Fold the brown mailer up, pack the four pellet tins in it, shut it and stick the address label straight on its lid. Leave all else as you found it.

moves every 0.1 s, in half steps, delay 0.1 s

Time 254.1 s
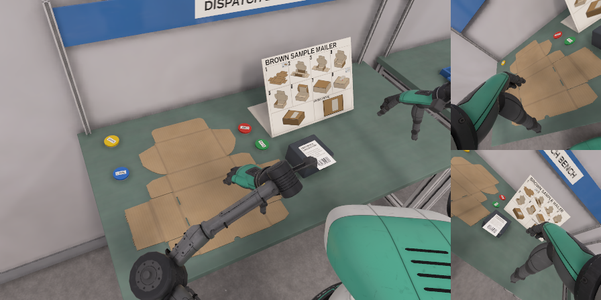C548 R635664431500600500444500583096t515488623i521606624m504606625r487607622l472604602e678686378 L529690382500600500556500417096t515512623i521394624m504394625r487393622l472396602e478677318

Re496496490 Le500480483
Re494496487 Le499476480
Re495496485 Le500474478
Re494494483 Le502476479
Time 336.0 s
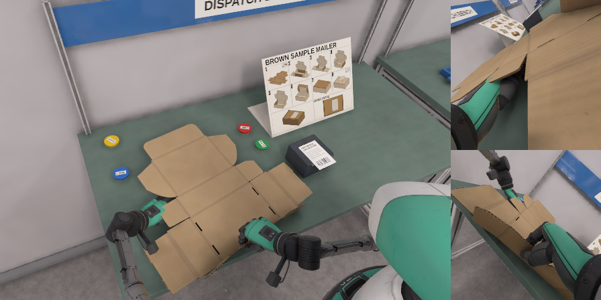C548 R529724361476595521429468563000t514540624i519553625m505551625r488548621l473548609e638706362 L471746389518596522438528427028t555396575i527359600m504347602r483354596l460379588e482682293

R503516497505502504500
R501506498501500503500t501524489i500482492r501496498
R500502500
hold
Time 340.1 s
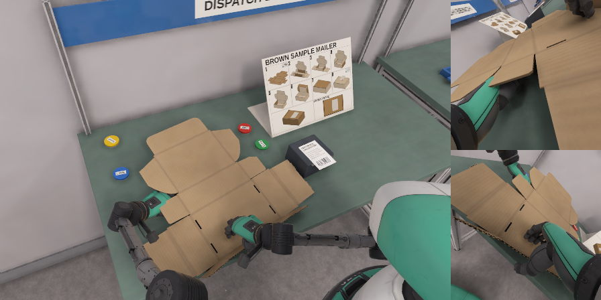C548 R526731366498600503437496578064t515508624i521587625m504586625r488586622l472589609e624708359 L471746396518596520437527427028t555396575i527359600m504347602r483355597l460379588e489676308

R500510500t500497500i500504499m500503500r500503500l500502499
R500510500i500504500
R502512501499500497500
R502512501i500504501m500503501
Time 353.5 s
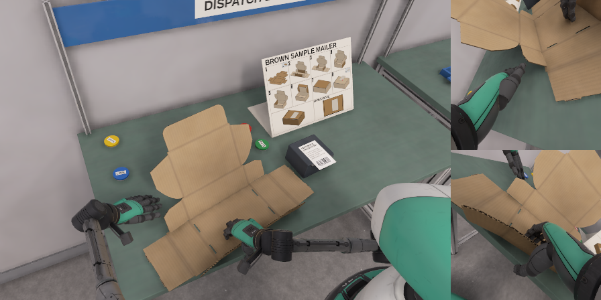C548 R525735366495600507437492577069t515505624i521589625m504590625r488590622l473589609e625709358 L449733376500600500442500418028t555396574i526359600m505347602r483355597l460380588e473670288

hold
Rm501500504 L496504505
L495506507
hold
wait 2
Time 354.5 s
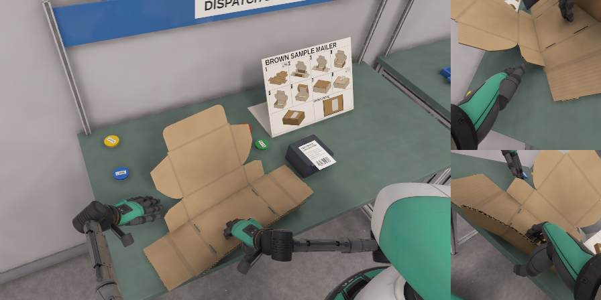C548 R525735366495600507437491577069t515505624i521589625m504589625r488590622l473589609e625709358 L451734374500600500443499418028t555396574i526359600m505347602r483355597l460379588e472671284

Rm500500503 L517510479
L516510481
L516510483i500500499
L516510481
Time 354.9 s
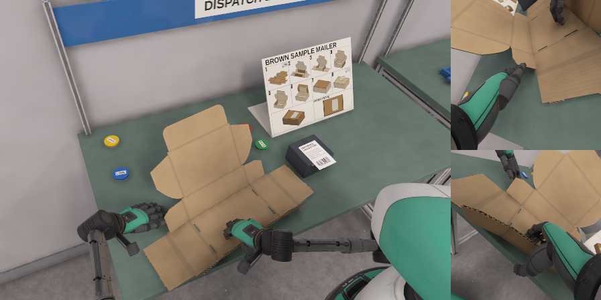C548 R525735366495600507437492577069t515505624i521589625m504590625r488590622l473589609e625709358 L454735369500600500443499418028t555396574i526359600m505347602r483355597l460379588e470672277

L518510481499502497500i500500499
L516510481i501496495
L515500480i501495494
L511492478500502500500
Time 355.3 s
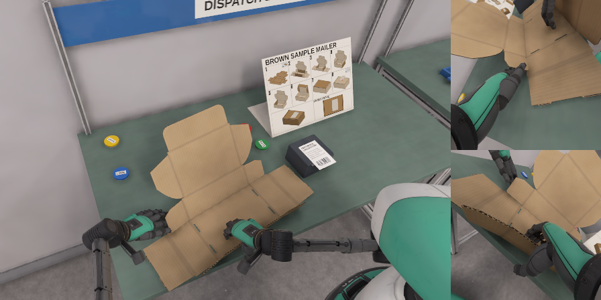C548 R525735366495600507437492577069t515505624i521589625m504590625r488590622l473589609e625709358 L458737365500600499442500419027t555396574i526361602m505347602r483355597l460379588e470672271

L510488480i501496494
L512490481
L516492483499502497500i501496494l500501500
L517492485i501496494e496486479
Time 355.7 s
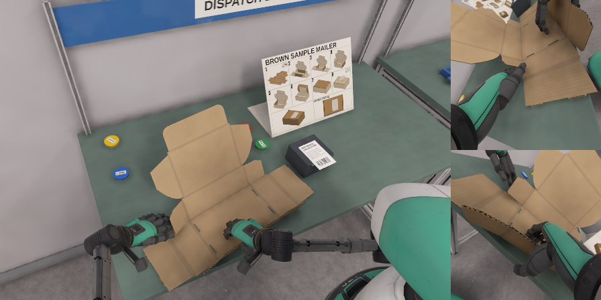C548 R525735366495600507437492577069t515505624i521589625m504590625r488590622l473589609e625709358 L461734360500600500441500419028t555396574i526359600m505347602r483355597l460379588e469671264

L520492489i501496493
L519492490i502497494l499496495
L520494493i502497493
R505538498 L522494498500500500500
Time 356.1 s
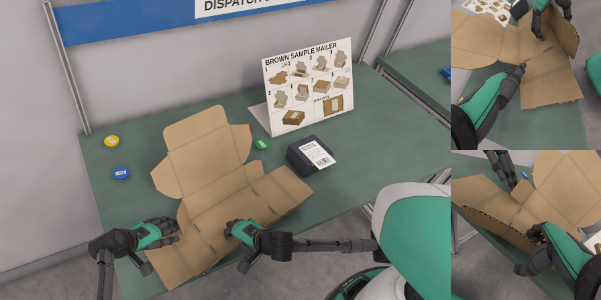C548 R525735366495600507437492577069t515505624i521589625m504590625r488590622l473589609e625708358 L465732357500600499441500419029t555396574i526357598m505347602r483355597l461381590e468669260

Rm500500504 L523494501500498500500i502498494
L523494501i502498495
L522494504501498498500
L521496506501498498500i501499498
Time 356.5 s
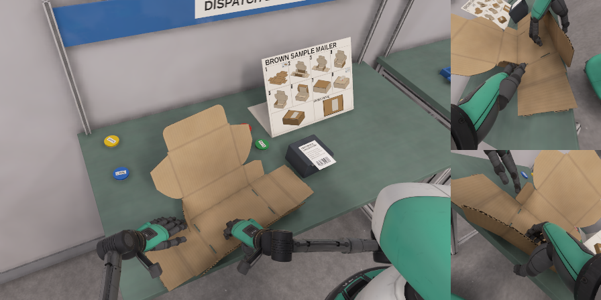C548 R525735366495600507437491577070t515505624i521589625m504590625r488590622l473589609e625708358 L471730356500600500442500419030t555396574i527356592m505347602r483355597l460380588e468668258

L518496509i501499500
L518496509498498499500
L517496511498496499500i501499501
L518498514500496500500i501500501
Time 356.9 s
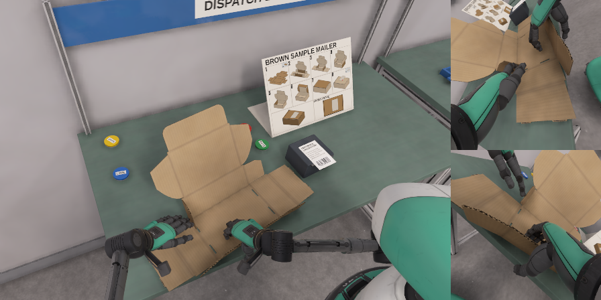C548 R525735366494600507437491577070t515505624i521589625m504590625r488590622l473589609e625708358 L475729357500600499443500418030t555396574i527355593m505347602r483355597l460379588e468668258

L517498516500496500500i500500501
L517498516500496500500i500501503
Rm501500503 L516500515500496500500i499502504m500499499
L515502517501496498500i499502503
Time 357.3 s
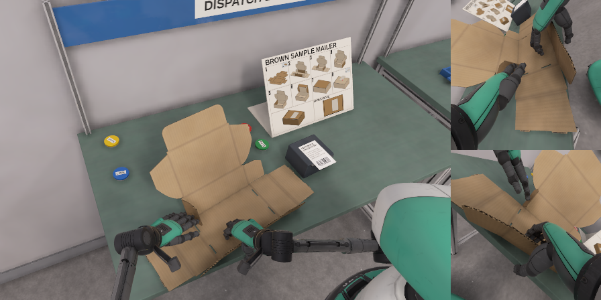C548 R525735366494600507437491577070t515505624i521589625m504590625r488590622l473589609e625708358 L479728360500600500446500416030t555396574i528355594m504348603r483355597l460379588e468668259

L513502516501496498500
Rm501499504 L511502515500494500500m500498498
L509504514
L510504517498496499500m501499498
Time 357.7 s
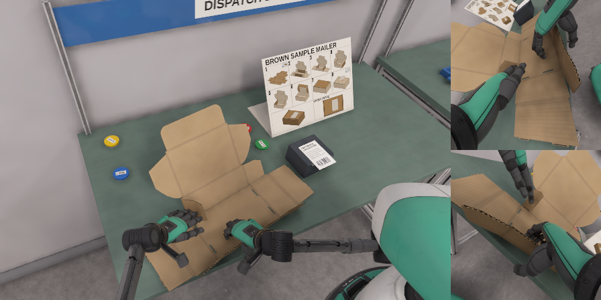C548 R525735366495600507437491577070t515505624i521589625m504590625r488590622l473589609e625708358 L482728362500600500450500414029t555396574i527357597m504347602r483355597l460379588e468669261

L510506517498496499500m501498497
L509506516500496500500
L504504512m501499499
L500502506500498500500
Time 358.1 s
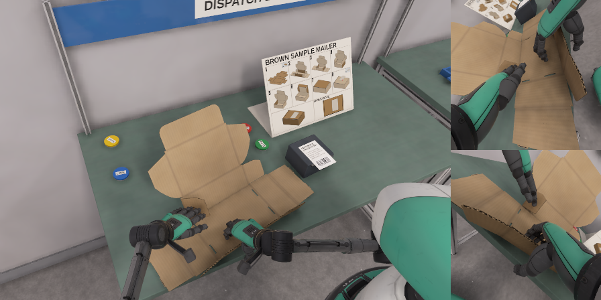C548 R525735366495600507437491577070t515505624i521589625m504590625r488590622l473589609e625708358 L485729365500600500452500412030t555396574i527357597m504345600r483355597l460379588e468670263

hold
hold
Lm500501501
hold
R504536500t500498500i500501500m501501503r500502500l500503499 L495502502l500501500
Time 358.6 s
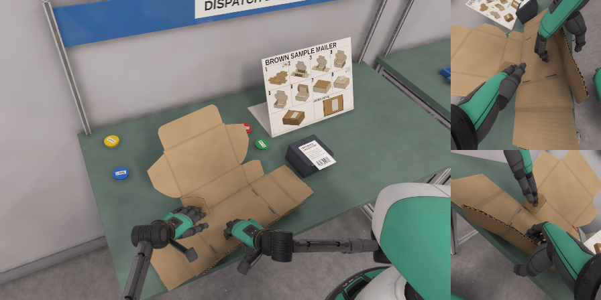C548 R525735366495600507437491577070t515505624i521589625m504590625r488590622l473589609e625708358 L485729365500600500453500412030t555396574i527357597m505346601r483355597l460379588e468670262

R504530500 L484502491498504499500
R504524500487500490500t500499500r500501500 L473504481498508499500l500498497
R504518500 L467504474500510500500
R503512499488502491500i500501500m500501503l500501500 L467502474500510500500m499501501
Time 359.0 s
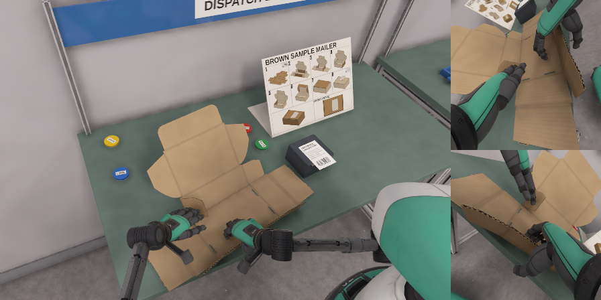C548 R525735366495600505437493578072t515503624i521590625m505590625r488591622l473592608e625708358 L482729362500600500449500414030t555396574i527357597m505346602r483355597l461381590e468669260

R502508501t500499500 L468500472500510500500
R502502501m499501502 L470500473498510499500
R503498503493502495500 L469500470498510499500m500499500e495486485
R503492503r500501500 L469500470500510500500
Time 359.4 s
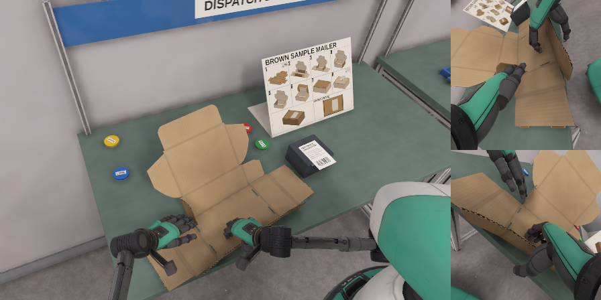C548 R525734366498600502438497578073t515503624i521591625m505591628r488591622l473592608e624708358 L475729356500600500443500418029t555396574i527357597m504347602r483355597l461380589e467667256

R501488503m499501500 L469500470500510500500
R502484501498502499500m499500498 L471500469500510500500m500500499
R509488504500502500500 L479502461500512500500m500499498
R516492509503500503500m500500498 L491504453498514499500
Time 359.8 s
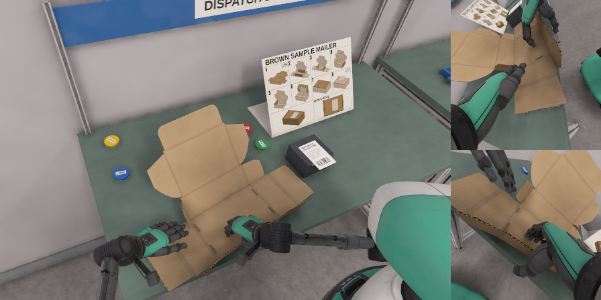C548 R526731366499600501439499579073t515502624i521591625m504592627r488592622l473592608e623708358 L469729350500600500437500422029t555396574i527357597m504347603r483355597l461380588e467665252

R520496510505500504500 L498504452498514499500m500499498
R521496513507500505500 L500504451499514502500m500498497
R521494513507500505500 L498506452499514502500
R521494513505500504500 L499506450500514500500m500497497
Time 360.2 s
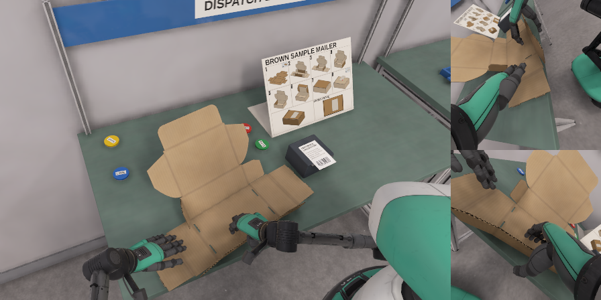C548 R530730369496600505439494579073t515502624i521591625m504592626r488592622l473592608e629708359 L468730339499600500429500429028t555396574i527357597m504349605r483355597l461380588e468662245

R519496512505500504500e528492511 L499506450499514497500
R521496513505500504500t500502500i500498500m500497499r500498500l499500500 L502506451498514499500m500497496
R525498514505500504500t500505500i500497500m500499499 L516506455498514499500m500498497
R526500517505500504500t500502500i500497500m500498500l500498501 L530506456500512500500m500499499
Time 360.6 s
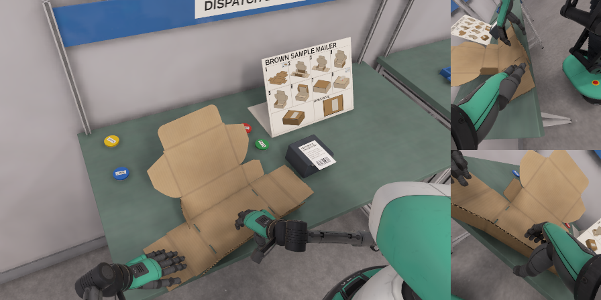C548 R534729371493599508439489579072t515503624i521590625m504590625r488591622l473591609e635707361 L468731329500600500423500437030t555396574i527357597m504346602r483355597l461379588e469658240

R525500519507500505500t500503500i500497500r500497500 L539504455500512500500m500501500
R527502519506500502500t500510500i500493500m500496500r500495500l500497500 L539504455500512500500
R527502517506500502500t500504500i500497500m500495500 L537504457498510499500
R526500517505500504500t500503500i500498500m500499500r500494500l500496500 L535504460498510499500
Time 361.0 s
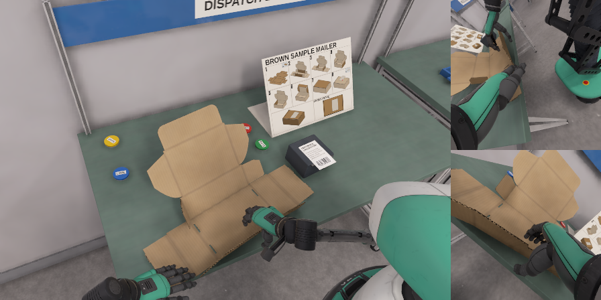C548 R539729375491599512440485578061t515510624i521584625m504588625r488587622l473587609e643705362 L476732320499600500417500444029t555396574i527357597m504347602r483355597l461379588e470652233

R515498510t500511499i500493500m500496500r500495500l500496500 L532504480
R507500505t500504500i500495500m500496500l500496500 L529502503
R501500503502500501500t500504500i500495500m500490500r500495500l500496500 L525502514
Rt500503500i500495500m500493500r500495500l500496500 L524502516501500498500
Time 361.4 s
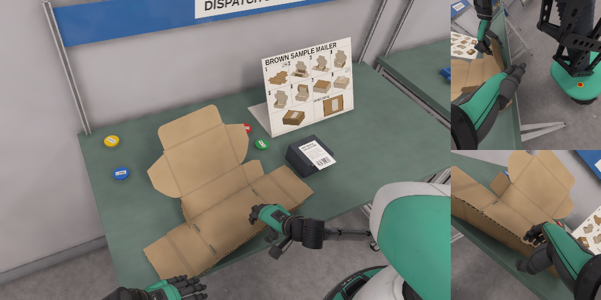C548 R542729377489598514440482578048t515517624i521579625m504583625r488581622l473582609e646704362 L482732317500600499415499447029t555396574i527357597m504347602r483355597l461379588e471651232

R500500500502500501500t500503500m500494500r500495500l500496500 L524502516
Ri500496500m500495500r500495500l500496500 L524500516
Rt500503500i500497500m500495500r500495500l500496500 L515500510
Rt500504500m500499500l500496500
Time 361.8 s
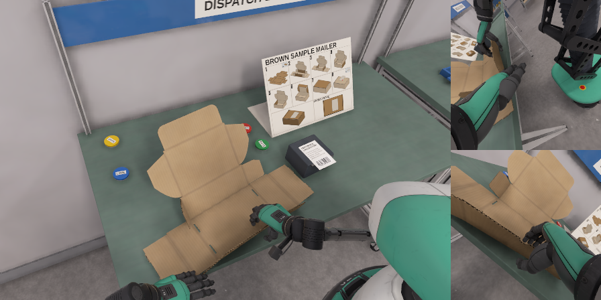C548 R542729377488598515440481578040t515519624i521574625m504575625r488575622l473578609e646704362 L487733320500600500415500447029t555396574i527357597m504347602r483355597l461379588e470654234

Rt501514498i500493499m500498499
Rt500501500i501500500m500499500
Rt500507499i500496500m500496500 Ll500501500
Rt499494501i500503501m500499501
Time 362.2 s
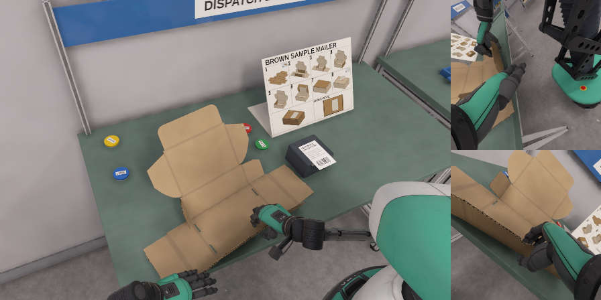C548 R542729377488598515440481578029t516527624i521570625m504572625r488572622l473574609e646704362 L487733321500600500415500447029t555396574i527357597m504347602r483355598l461379588e470654234

L501498498
Ri500502500m500501500 L503498497l499496495
hold
hold
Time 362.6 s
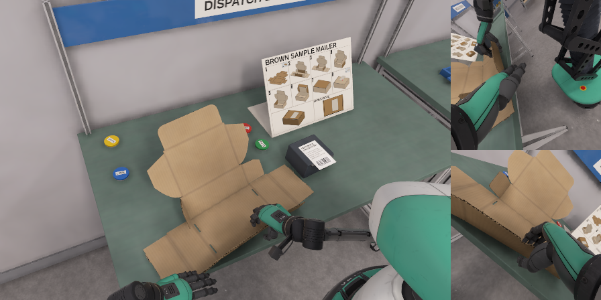C548 R542729377488598515440481578034t515523624i521572625m504572625r488572622l473574609e646704362 L487733320500600500415500447029t555396574i527357597m504347602r483355598l461381590e470653233

hold
R500498500503500503500t500504500i500496500m500495500r500496500l500496500
R500498500507502505500i500498500m500499500r500494500l500494500
R500498500509502506500t501513497i500494499m500497499
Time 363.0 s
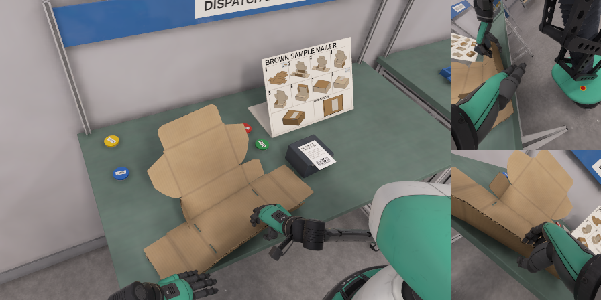C548 R542729377487598517441478578029t515525624i521569625m504569625r488569622l473571609e647704362 L487733320500600500415500447029t555396574i527357597m504347602r483355598l461379588e470653233

R498498499507500505500t500503500i500497500m500497500
R500498500505500504500t500503500i500496500m500495500r500496500l500496500
Ri500497501
Rt500501500i500496500m500496500l500497500
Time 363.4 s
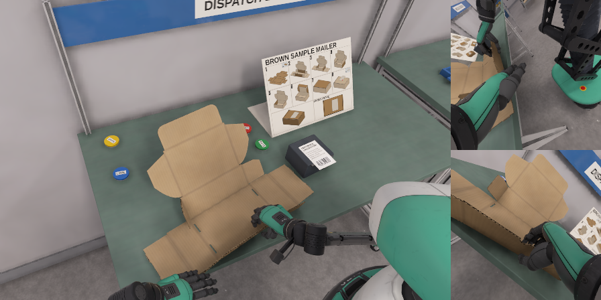C548 R542729378484596521442474577020t515530624i521565625m504565625r488564622l472566609e648704361 L487733320500600500415500447029t555396574i527357597m504347602r483355598l461379588e470653233

Rt501509498i500496499m500498499
Rt500501500i500497500m500498500r500497500l500497500
Rt500502500i500496500m500496500r500495500l500495500
Rt499500502l500495500
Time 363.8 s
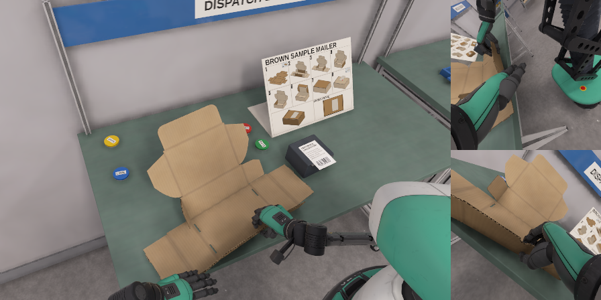C548 R542729378484596521442474577013t516533623i521561625m504562625r488561622l472563609e648704361 L487733320500600500415500447029t555396574i527357597m504347602r483355598l461379588e470653233

Rt499501501i500495500m500496500r500495500l500494500
Rt500503500i500496500m500495500r500495500l500494500
Rt500506500i500496500r500495500l500494500
Ri500495500m500495500r500495500l500495500
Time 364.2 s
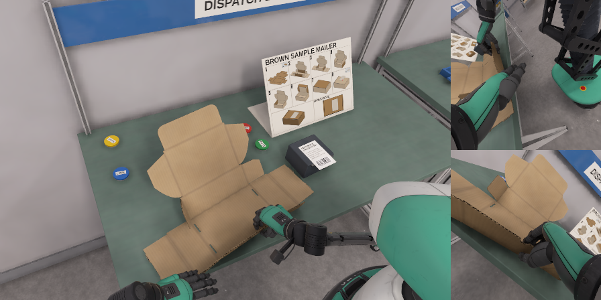C548 R542729378484596521442474577005t515535624i521556625m504557625r488555622l472556609e648704361 L487733320500600500415500447029t555396574i527357597m504347602r483355598l461379588e470653233

Rt500503500i500495500m500495500r500496500
Rt500498500m500495500r500499500
Rt501511496i500496498m500499499r500498499l500498500
Rt503525489i499491495m500497497r500496498
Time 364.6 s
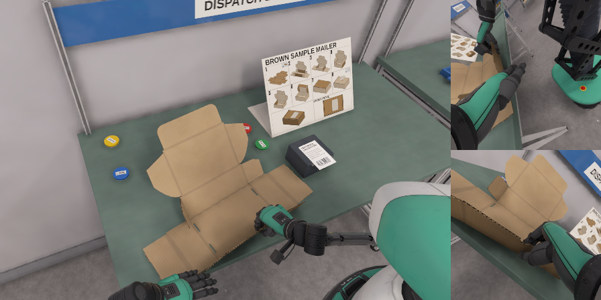C548 R542729378484596521442474577001t515536625i521552625m504552625r488552622l472552610e648704361 L487733320500600500415500447029t555396574i527357597m504347602r483355598l461379588e470653233

Rt505537482i499485492m501494496
Rt505536482i499483492m501492496r501495498l501498499
R500500500t504534482i498482491
R500504500r501495498l501498499 Ll500501500
